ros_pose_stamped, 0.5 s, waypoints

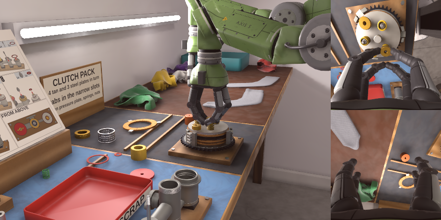R 455 -338 141, 1 0 -100, -12 99 0, 126, tips 18 -74 147, 18 74 147, -18 74 147, -18 -74 147. L 365 -12 103, 0 0 -100, -95 30 0, 17, tips 19 16 146, 18 -18 147, -18 -6 143, -18 5 143. Base. Camera 247 833 391, 25 -92 -29, -96 -26 -1
right_pose: {position: {x: 0.4547, y: -0.3378, z: 0.1411}, orientation: {x: -0.061, y: 0.998, z: 0.001, w: 0.003}}
right_gripper: {position: 0.1261}
right_thumb: {thumb_x: 0.0184, thumb_y: -0.0738, thumb_z: 0.1467}
right_index: {index_x: 0.0184, index_y: 0.0737, index_z: 0.1467}
right_middle: {middle_x: -0.0184, middle_y: 0.0737, middle_z: 0.1467}
right_ring: {ring_x: -0.0184, ring_y: -0.0737, ring_z: 0.1467}
left_pose: {position: {x: 0.3651, y: -0.0117, z: 0.1029}, orientation: {x: 0.592, y: -0.806, z: 0.000, w: 0.002}}
left_gripper: {position: 0.0174}
left_thumb: {thumb_x: 0.0186, thumb_y: 0.0158, thumb_z: 0.1465}
left_index: {index_x: 0.0184, index_y: -0.0176, index_z: 0.1465}
left_middle: {middle_x: -0.0184, middle_y: -0.0058, middle_z: 0.1427}
left_ring: {ring_x: -0.0184, ring_y: 0.0054, ring_z: 0.1428}
base: {forward: 0.0000, left: 0.0000, turn_left: 0.000}

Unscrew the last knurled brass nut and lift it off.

right_pose: {position: {x: 0.4548, y: -0.3379, z: 0.1411}, orientation: {x: -0.061, y: 0.998, z: 0.000, w: 0.003}}
left_pose: {position: {x: 0.3472, y: -0.0166, z: 0.1026}, orientation: {x: 0.929, y: -0.369, z: -0.001, w: -0.001}}
left_gripper: {position: 0.0028}
left_thumb: {thumb_x: 0.0186, thumb_y: 0.0050, thumb_z: 0.1426}
left_index: {index_x: 0.0184, index_y: -0.0016, index_z: 0.1406}
left_middle: {middle_x: -0.0184, middle_y: -0.0009, middle_z: 0.1409}
left_ring: {ring_x: -0.0184, ring_y: 0.0007, ring_z: 0.1410}
base: {forward: -0.0001, left: 0.0005, turn_left: -0.001}
